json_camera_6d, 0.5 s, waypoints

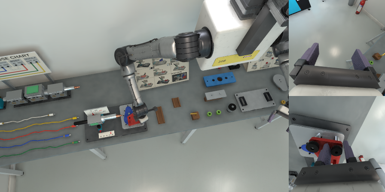R -22 156 1349, 0 43 90, 54 76 -36, 37. L 751 163 1120, -44 87 22, -82 -49 30, 94. Base. Camera 1411, -1 -42 -91
{"right": {"position": [-0.022, 0.156, 1.349], "rotation": [0.843, -0.485, 0.232, 0.538, 0.761, -0.363], "gripper": 0.037}, "left": {"position": [0.751, 0.163, 1.120], "rotation": [-0.366, 0.049, -0.929, -0.820, -0.489, 0.297], "gripper": 0.094}, "base": [0.000, 0.000, 0.000]}

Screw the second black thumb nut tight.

{"right": {"position": [-0.024, 0.156, 1.348], "rotation": [-0.193, -0.885, 0.423, 0.981, -0.178, 0.075], "gripper": 0.037}, "left": {"position": [0.750, 0.163, 1.120], "rotation": [-0.366, 0.049, -0.929, -0.821, -0.488, 0.297], "gripper": 0.094}, "base": [0.000, 0.000, 0.000]}
